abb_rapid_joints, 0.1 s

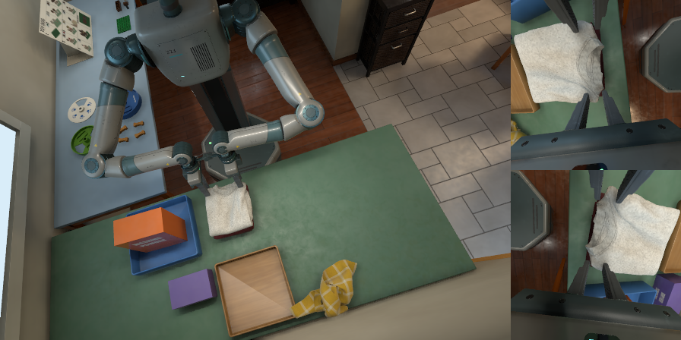R joints 63 36 -85 123 50 -91 -5, 524 -129 94, 26 0 -97, 97 0 26, 32. L joints 65 21 -88 115 51 -94 2, 527 24 94, 26 0 -97, -97 0 -26, 32. Torso joints 777. Base. Camera 1002 174 1244, -40 -5 -91, 23 96 -16
T_ROB_R: MoveAbsJ [62.6,35.6,-85.2,122.8,49.8,-91.2,-4.8], vmax, fine, tool0;
T_ROB_R: g_MoveTo 31.9;
T_ROB_L: MoveAbsJ [65.3,21.0,-88.3,115.2,50.6,-94.0,2.2], vmax, fine, tool0;
T_ROB_L: g_MoveTo 31.5;
Set_torso [776.8];
Set_base [0.0,0.0,0.0];

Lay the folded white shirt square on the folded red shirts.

T_ROB_R: MoveAbsJ [63.2,35.7,-84.5,122.9,51.8,-91.5,-5.1], vmax, fine, tool0;
T_ROB_L: MoveAbsJ [65.8,21.1,-87.3,115.3,52.7,-94.3,1.8], vmax, fine, tool0;
